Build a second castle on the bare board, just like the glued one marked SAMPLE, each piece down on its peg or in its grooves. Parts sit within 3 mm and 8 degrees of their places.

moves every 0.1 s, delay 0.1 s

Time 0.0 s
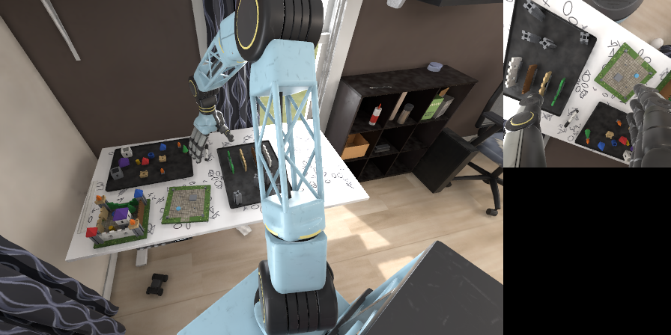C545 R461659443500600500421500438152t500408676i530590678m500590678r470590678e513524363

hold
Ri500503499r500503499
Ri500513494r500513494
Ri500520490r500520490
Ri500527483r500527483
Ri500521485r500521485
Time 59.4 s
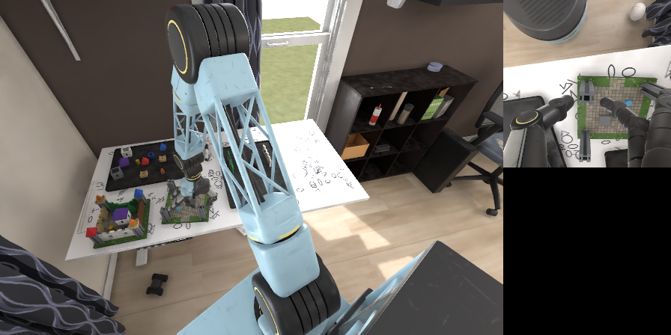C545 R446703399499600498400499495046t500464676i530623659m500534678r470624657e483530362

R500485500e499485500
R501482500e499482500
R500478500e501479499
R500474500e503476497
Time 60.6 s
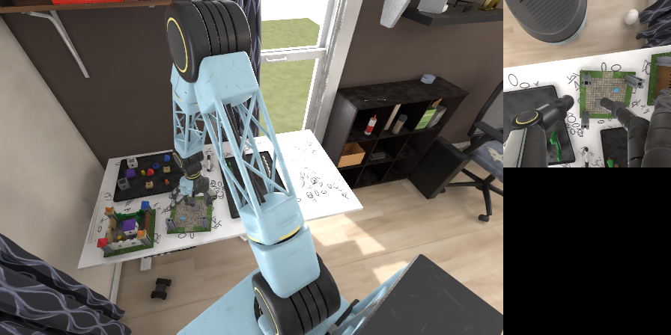C545 R446702399499600498400499495046t500464676i530622659m500534678r470624657e484530361

R500479500e500480500
R500479500e500479500
R500479500e500479500
R500480500e500480500
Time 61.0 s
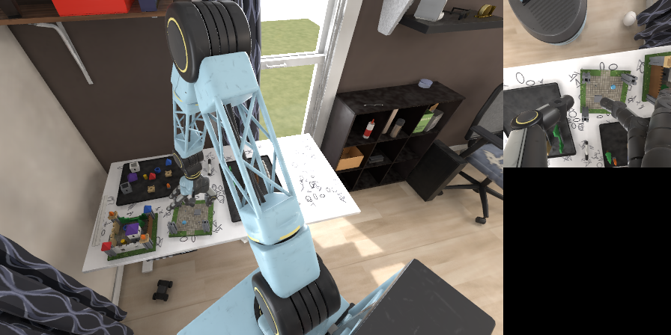C545 R446701399499600498400499495046t500464676i530622659m500534678r470624657e484529361

R501482499e499481501
R501480500e500479500
R500479500e500479500
R500478500e500479500
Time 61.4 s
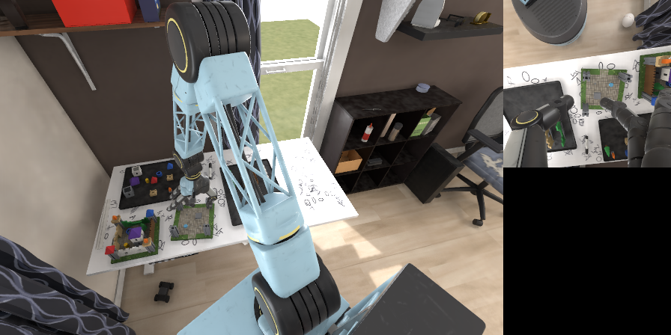C545 R446702399499600498400499495046t500464676i530622659m500534678r470624657e484530361

R500478500e500479500
R500479500e500479500
R500480500e500480500
R500481500e499481501
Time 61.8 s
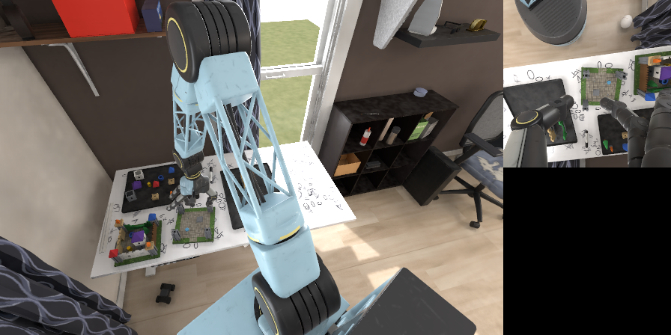C545 R446702399499600498400499495046t500464676i530622659m500534678r470624657e484529361

R500484500e498482503
R500489500e497486504
R500494500
hold
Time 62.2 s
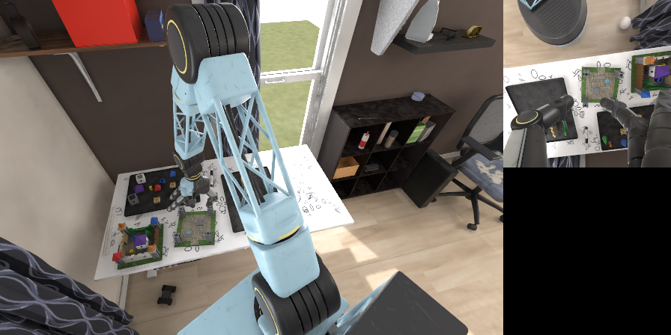C545 R446704399499600498400499495046t500464676i530622659m500534678r470624657e483531362

hold
hold
hold
hold
Rt500493502i500499500m500507502r500497503
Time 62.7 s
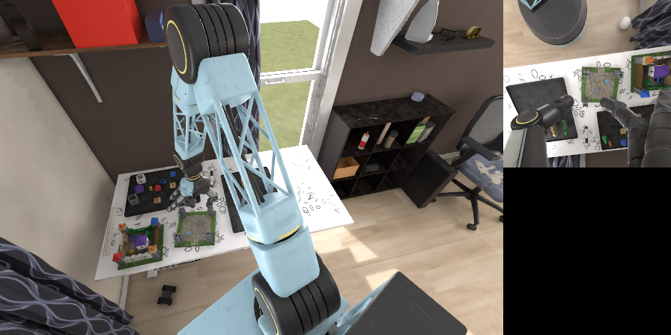C545 R446703399499600498400499495046t500464676i530622659m500534678r470624657e483531362

Rt500477505i500489508m500523504r500487510
Rt500458504i500478515m500543503r500475517
Rt500455499i500481511m500545498r500473516
Rt500463495i500489505m500529496r500479511
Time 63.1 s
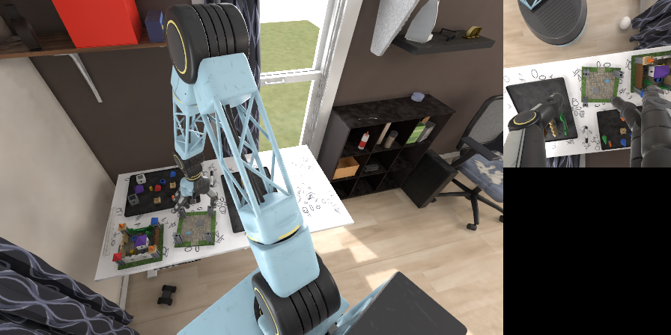C545 R446703399499600498400499495134t500422680i530595678m500579681r470598674e483531362

Rt500480495i500498500m500517496
Rt500490497m500508498
hold
Ri500505497
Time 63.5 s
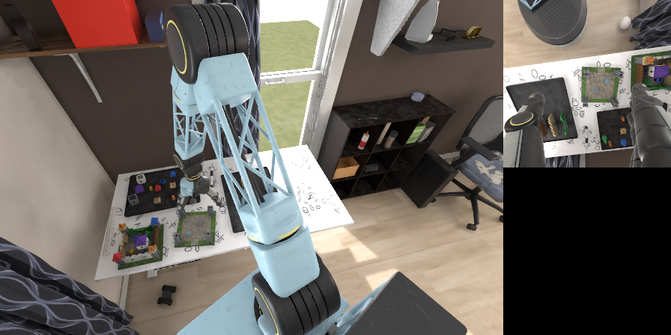C545 R446703399499600498400499495152t500408677i530590680m500591678r470591678e483531362

Ri500505497 B505500500
Ri500505497 B516500500
Ri500505497 B528500500
Ri500505497 B539500500
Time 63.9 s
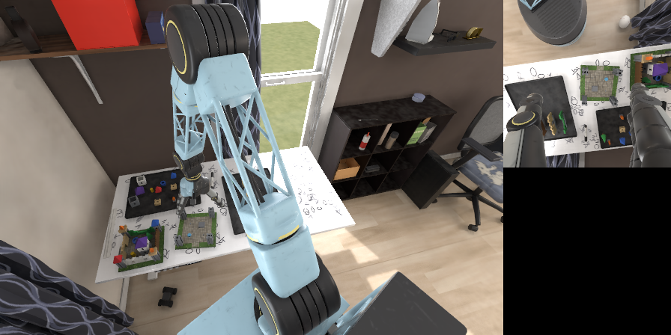C545 R446703399499600498400498495152t500407676i530588681m500591678r470591678e483531362

Ri500505497 B548500500
Ri500506496 B556500500
B562500500
B565500500
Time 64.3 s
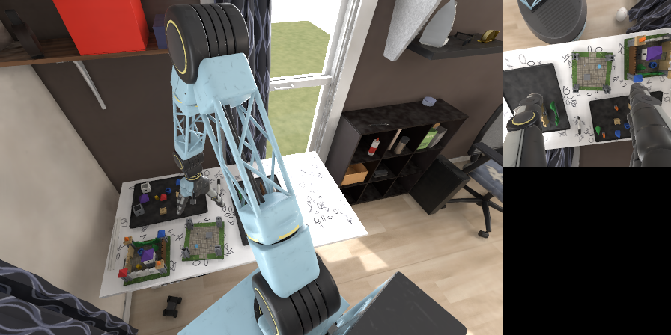C545 R446703399499600498400499495152t500407676i530587682m500591678r470591678e483531362

B565500500
B563500500
B559500500
B553500500
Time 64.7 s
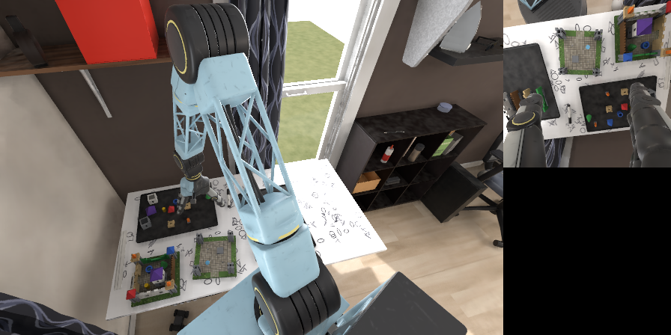C545 R447703399499600498400499495152t500407676i530587682m500591678r470591678e483531362

B544500500
B533500500
B522500500
hold
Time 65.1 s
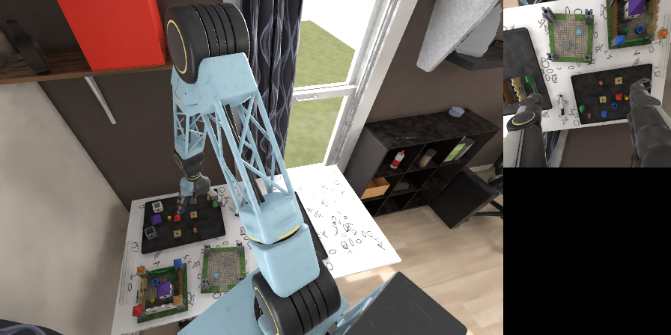C545 R447703399499600497400499495152t500407676i530587682m500591678r470591678e484531362

hold
hold
hold
hold
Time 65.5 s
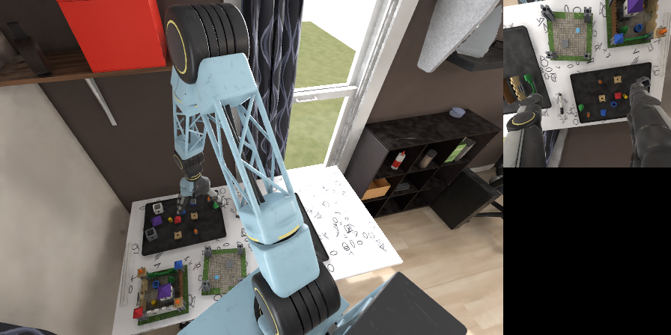C545 R446703399499600498400499495152t500407676i530587682m500591678r470591678e483531362

R497503502t500503500i500500497m500497500r500496501
R495505505t500507500i500497497m500493500r500493501
R491510510500501500500t500509500i500493497m500491500r500490500
R487514513500502500500t500510499i500494497m500490499r500490499
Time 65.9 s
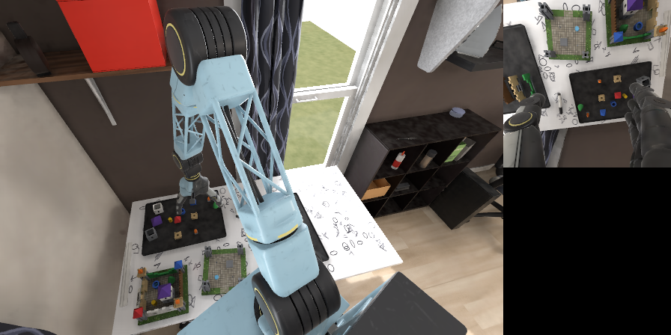C545 R444706401499600498400499496146t500414677i530582680m500583679r470583679e481533364

R483517516500504500500t500509499i500493498m500490499r500490499
R480521519500507500500t500508499i500492499m500490499r500490499
R477525522501510500500t500507500i500491500m500490500r500490500
R474527524501512500500t500507500i500490500m500490500r500490500
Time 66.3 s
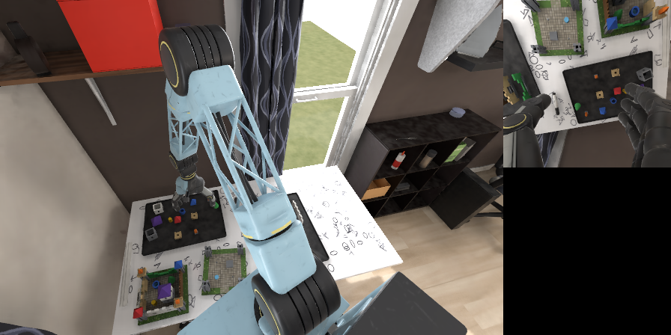C545 R436715409499600497400499506122t500424676i530572678m500570678r470570678e473543370

R473527525501513500500t500507500i500489500m500489500r500490500
R474528525501514500500t500507499i500489500m500489500r500489500
R475527525501516500500t500508499i500489500m500489500r500489500
R474526525501516500500t500508499i500489500m500489500r500489500
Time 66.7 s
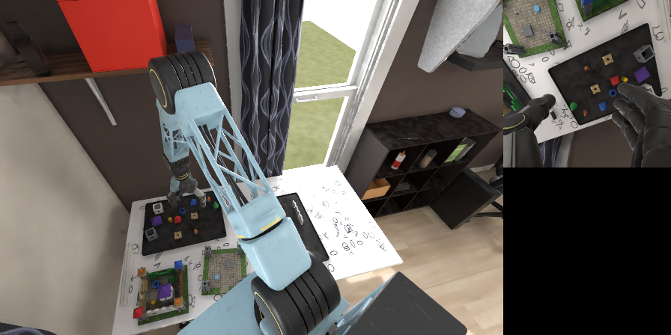C545 R424727420500600498404500527100t500433676i530559678m500557678r470557678e462558376

R473526525502516500500t500509500i500489500m500489500r500489500
R474527525502516500500t500510500i500489500m500489500r500488500
R474527524501516500500t500510500i500489500m500489500r500488500
R474528524501516500500t500510500i500488500m500488500r500488500
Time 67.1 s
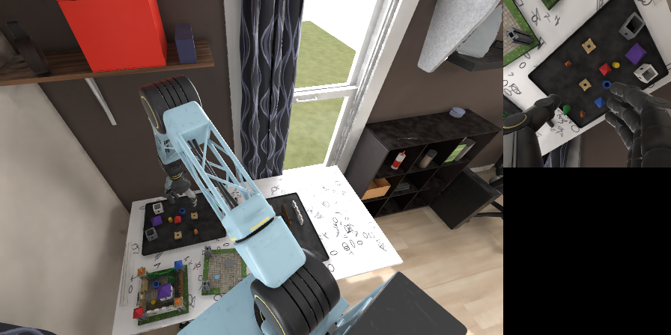C545 R411740432500600498415501552074t500444676i530543678m500542678r470541678e452574379

R476531523502515500500t500510500i500488500m500495500r500495500
R478534521502514500500t500511500i500495500m500495500r500495500
R481537518501512501500t500512500i500496500m500496500r500496500
R485539515501510501500t500512500
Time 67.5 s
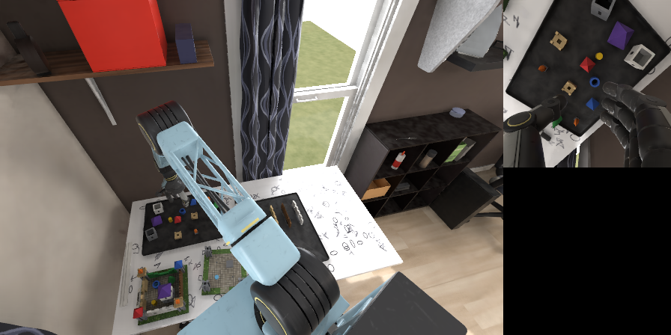C545 R403753440501600499426501567057t500455676i530536678m500536678r470535678e444593381

R491538510501508500500t500501500i500498500m500499500r500499500
R495535506501505500500t500504499i500495499m500496499r500496499
R498530503501502501500t500502500i500499500m500499500r500499500
R501524501t500505500r500500501
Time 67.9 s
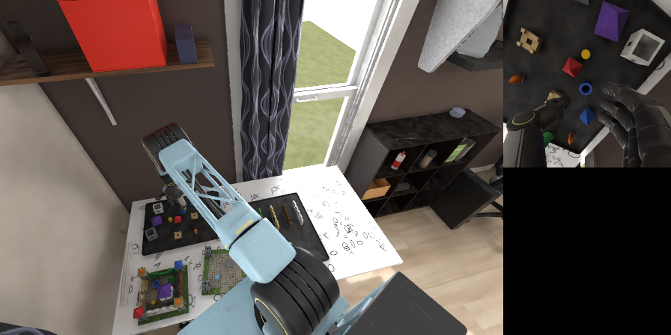C545 R400768443501600499432502573048t500461675i530532678m500532677r470532677e441610383

R501516500t500502500i500500501m500500501r500500501
R500510500t500507499i500497500m500496500r500497500
R500505500t500501500i500501500m500501500r500501500
hold
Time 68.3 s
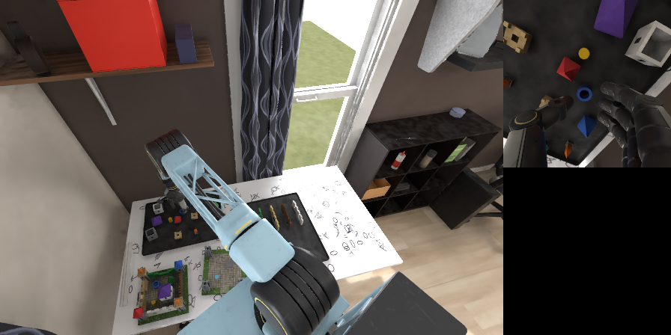C545 R400773443501600500432501573042t500465675i530531678m500531678r470532678e441614383

Rt500499501i500502500m500502500r500502500
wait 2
R501503500
R502506500r500499500
R503510499t500501500i500499500m500499500
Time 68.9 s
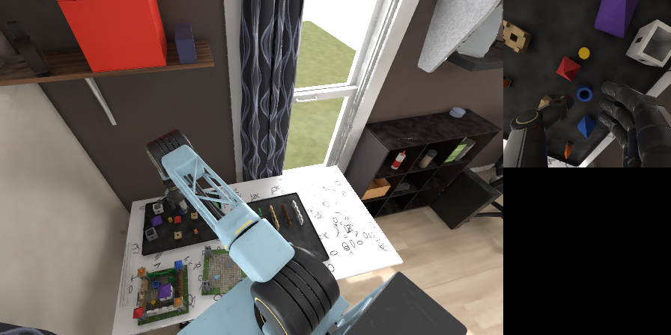C545 R400774443500600500432500573046t500464676i530533678m500533678r470533678e441615384

R503512499
R502513500
R501513500
R501511499
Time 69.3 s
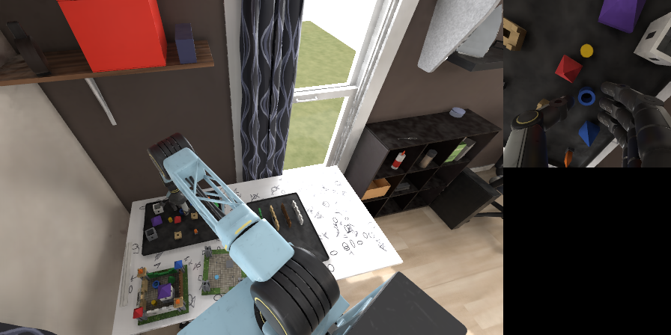C545 R401779443501600500432501573044t500465676i530533678m500533678r470533678e442620384

R501507499
Rt500504500i500497500m500497500r500497500
Rt500504499i500498500m500498500r500498500
Rt500509498i500496499m500496499r500496499
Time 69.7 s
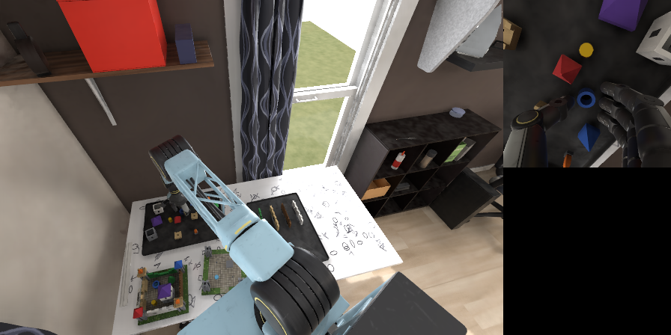C545 R401780444500600500432500573042t500465676i530531678m500531678r470532678e442620385

Rt500513497i500494499m500495499r500494499
R501507499m500495499
Ri500495500m500495500r500495500
Rt500505499i500495500m500495500r500495500
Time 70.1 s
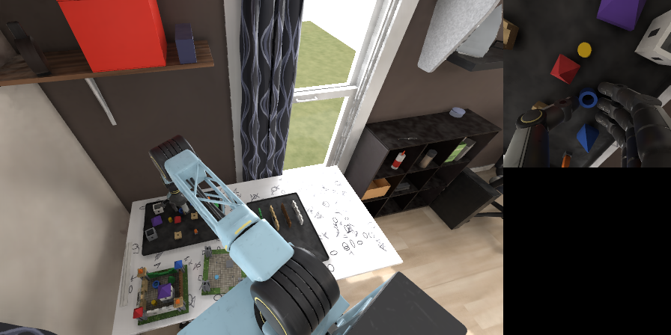C545 R401781444499600501431499573026t500477673i530527677m500526677r470527677e442620385

Rt500505499i500495500m500496500r500495500
Rm500496500r500495500
Rt500504500i500497500m500494500
Rt500504499i500497500m500493499r500497500
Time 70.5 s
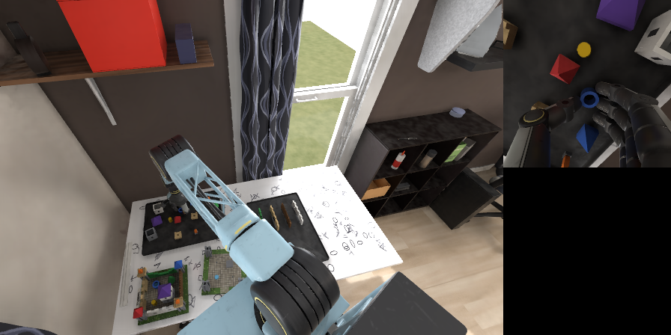C545 R401781444499600501432499573023t500480673i530522676m500526677r470522677e442620385

R502505497t500502500i500499500m500496500r500499500
R502504497t500499500i500501500m500499500r500502500
R502502497i500503500m500501500
Rt500498500i500503500r500503500
R500501498i500503500m500501500r500503500
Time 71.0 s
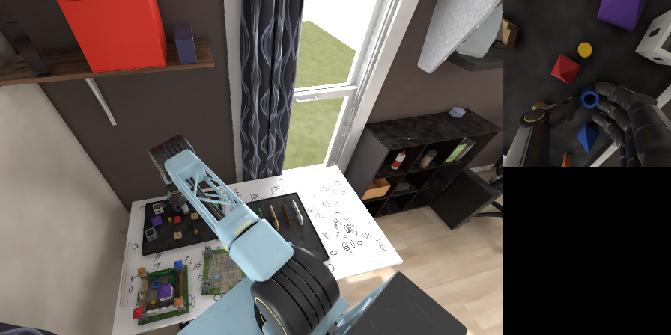C545 R401780443500600501432499573025t500479673i530523676m500527677r470523677e442620384

R499501499t500498499i500503500
R497500499t500494500i500506500m500505500r500506500
R495500500t500489501i500510501m500510501r500510501
R494499500t500489502m500511501r500510501
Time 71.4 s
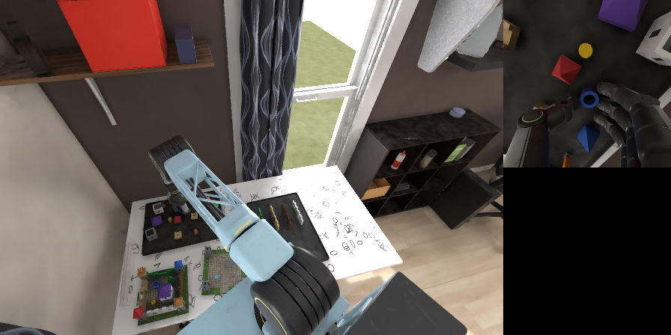C545 R401780443500600500432500573031t500475673i530527676m500529677r470527677e441621384

R495499500t500491502i500505501m500510501
Rm500505501r500503501
Rt500497501m500499501r500500501
Rm500497501
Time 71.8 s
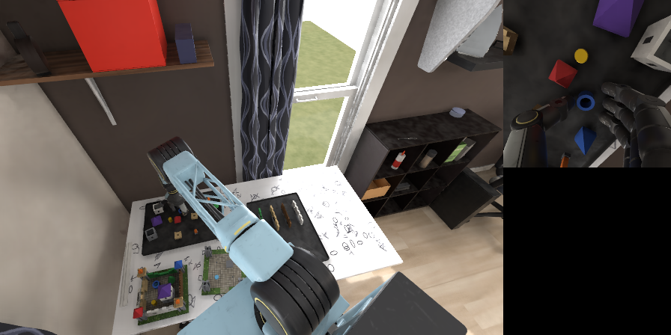C545 R399780443500600500431500573051t500465675i530534678m500539678r470535678e441621384

Rm500496500
hold
Rm500497500
hold
R500500499t500502501i500498501m500497500r500497500
Rt500501500i500500501m500499500r500499500
R500499499t500505499i500498500m500498499r500497499
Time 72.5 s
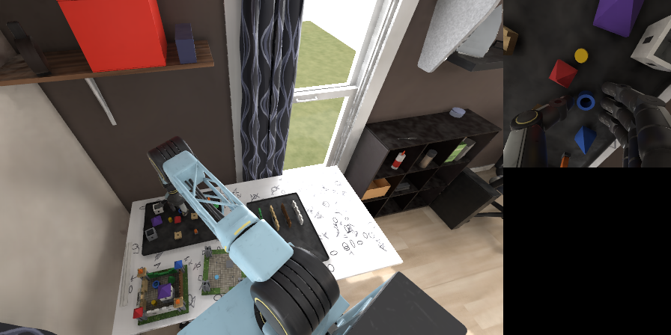C545 R399780443500600500431500573046t500465676i530533678m500534678r470533678e441621383

Rt500509498i500495499m500495499r500495499
Rt500512497i500494499m500494499r500493499
Rt500510498i500494499m500494499r500494499
Rt500497502i500499501m500500501r500500501
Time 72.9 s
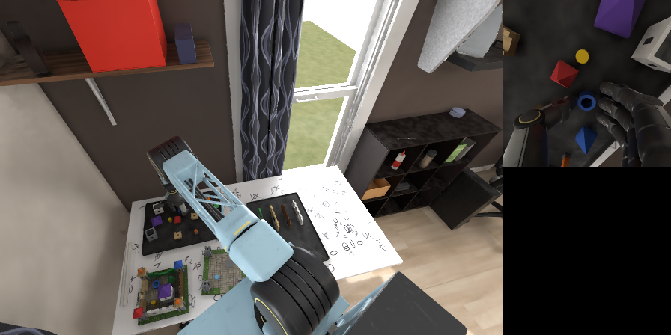C545 R399780443500600500431500573032t500474674i530529677m500529677r470528677e441621383

Rt500493503m500500501
Rt500495502i500499501m500502501r500499501
Ri500495500r500495500
Ri500494500
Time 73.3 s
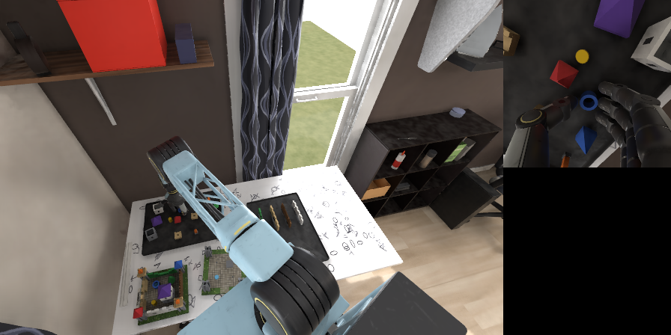C545 R399780443500600500431500573036t500470676i530527678m500530678r470527678e441621383

Ri500494500r500495500
Rt500504499i500499499m500498499r500499499
Rt500509498i500498499m500495499r500498499
Rt500503500i500499500m500497500r500498500
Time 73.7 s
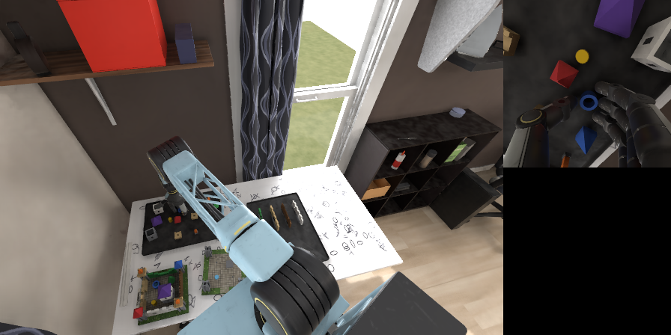C545 R399780443500600500431500573034t500472676i530522678m500530678r470522678e441621383

Rt500504501m500496501
Rt500501500m500499500r500501500
Rt500505498i500498499m500498499r500499499
Rt500506497m500497498r500498499
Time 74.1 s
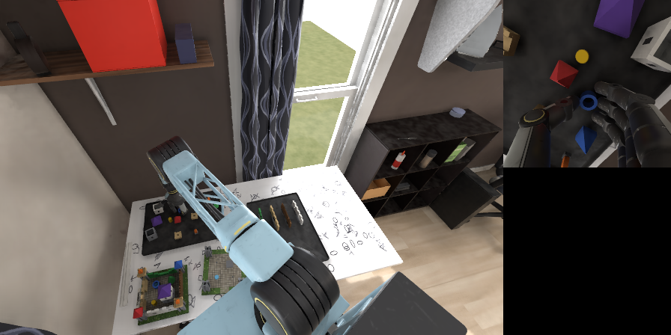C545 R399780443500600500431500573029t500475676i530521678m500528678r470521678e441620383

Ri500498499
Rt500506499i500497500m500494499r500497500
Rt500505499m500493499
Ri500498500
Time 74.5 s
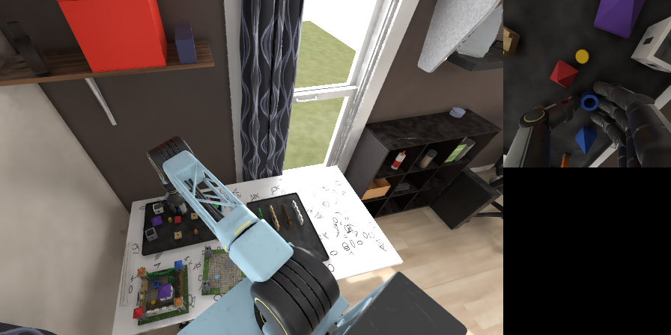C545 R399780443500600500431500573027t500478675i530517677m500529678r470518677e441621383

Rt500506498i500498499m500491498r500498499
Ri500498499
R500498500
R500493500m500491498r500499500
R500486500t500507498i500499500
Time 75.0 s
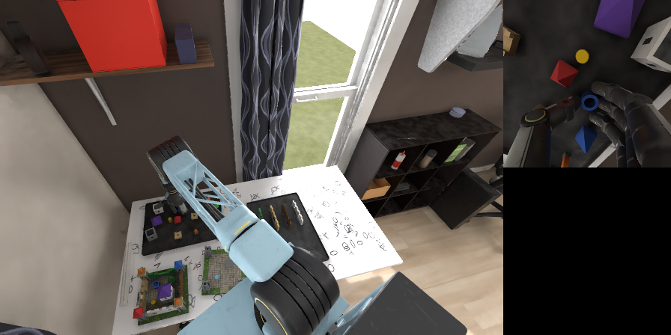C545 R399779443500600500432500573027t500478675i530516676m500529678r470516676e441619383

R499480499m500490498
R501474496i500499500r500499500
R504468493i500499500m500489497
R511469485500501500500
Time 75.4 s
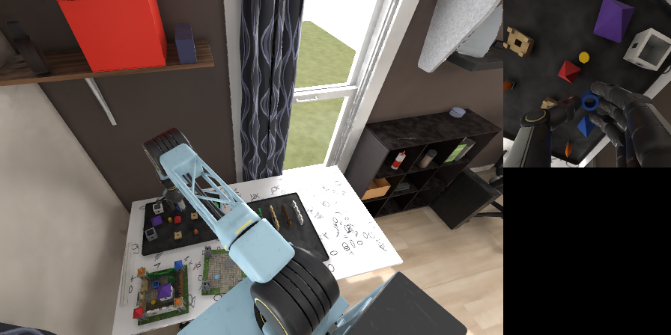C545 R400768441500600500431500573027t500479675i530515676m500529679r470515676e441608382

R517477473500503500500e498460488
R522486464500503500500
R523491461500503500500t500505498
R524494462500504499500t500505499
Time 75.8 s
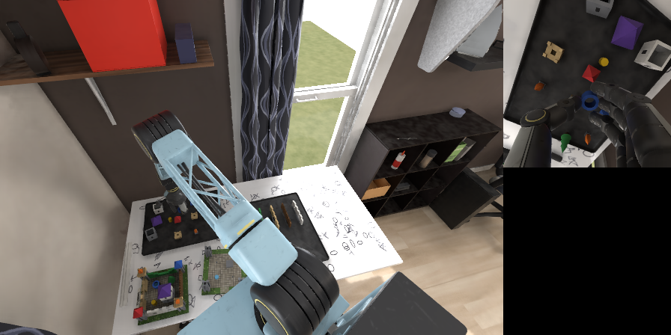C545 R408760428499600501435498576027t500479675i530514676m500529678r470515676e441591378

R524495462500505499500
R523495461500505500500m500490497
R524495461500505500500m500490498
R525495461499506500500t500505499i500501501m500491498r500501501
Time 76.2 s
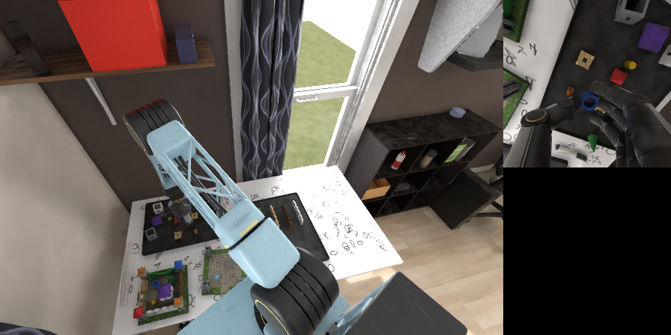C545 R419758411499600502441498580027t500478675i530514676m500529678r470515676e442581374

R524496461499506500500t500504499m500492499
R524496461500506500500m500493498
R524495461500506500500t500503499i500501500r500501500
R524495461500505500500t500501499m500494498
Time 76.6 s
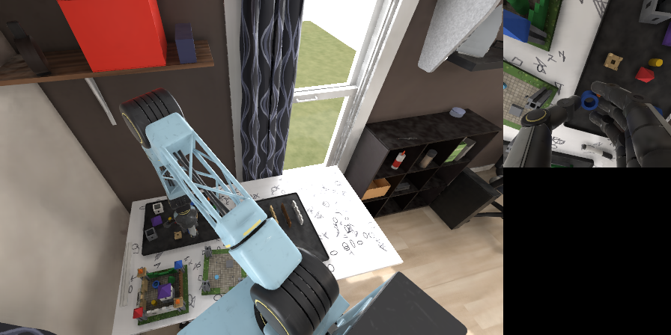C545 R429756394499600503448497586027t500478676i530515677m500529679r470516677e444574372

R524495462500505500500t500501500i500502501r500502501
R525497462500506500500m500495499
R526499462500506500500t500504499i500500499m500493498r500501500
R527501463500505500500i500499499r500499499
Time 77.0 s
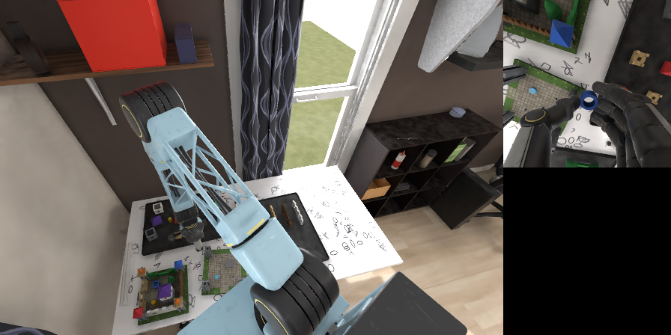C545 R440755377498600504456496590028t500477676i530517678m500528678r470518678e447570372

R528503463499505500500m500494499r500499500
R528504463499505500500
R528505463500504500500t500505498m500493498
R528508464500503500500m500493498
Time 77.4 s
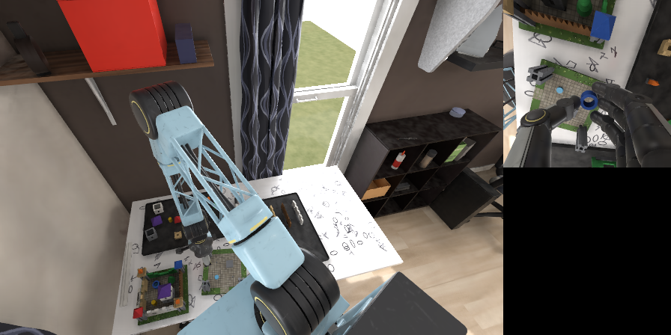C545 R452756361498600504462496592027t500477676i530516677m500528678r470517678e449573376

R527513466500503500500t500504499m500494499
R521520472500503501500
R514528482m500493498
R507531491t500503499m500494498
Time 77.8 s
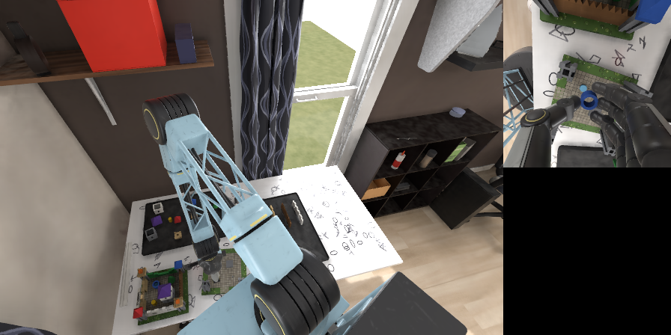C545 R461765350498600504466495594027t500477676i530516677m500528679r470517678e450587384

R503527497i500501501e499532511
R501520500r500501500
R500514500m500495499
R500508500
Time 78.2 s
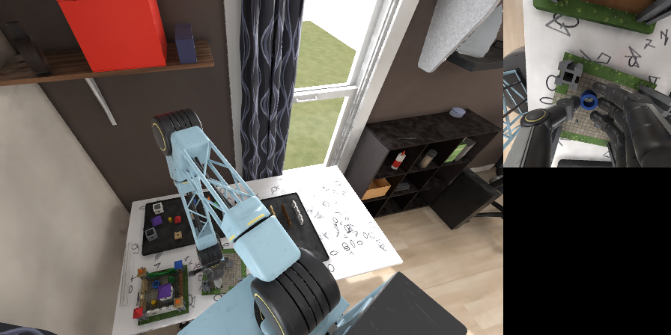C545 R462774349498600504466495594027t500477676i530517678m500528678r470518678e449598387

R500503500t500502500
hold
hold
Rt500503499
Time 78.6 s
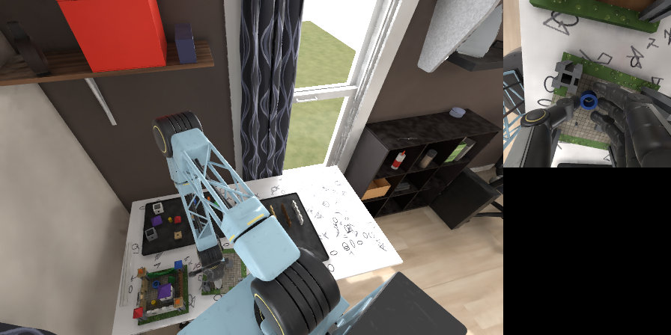C545 R462775349498600504466495594028t500476676i530517678m500528678r470518678e449599387

Rm500496499
Rt500502499r500501500
Ri500501500
Rm500497499
R500500501499500499500t500503499m500496499
R499500502496500498500t500504499i500499500m500495499r500499500
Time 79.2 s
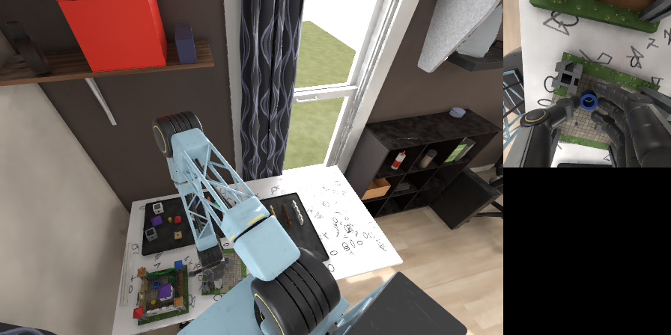C545 R462775349498600504465496594028t500476676i530518678m500528678r470519678e449598387

R499500502495500498500t500505499
R500501501m500494499
R500502500m500495499
R500503499t500503499
